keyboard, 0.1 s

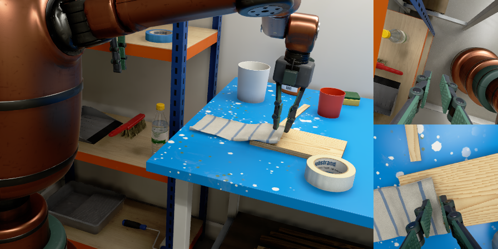R 291 469 1096, -5 100 2, 91 6 -42, 19. L -196 387 1320, 6 100 4, -35 5 -94, 20. Camera 522, 2 41 91, 100 -5 0

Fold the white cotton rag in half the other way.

R> a1 z17
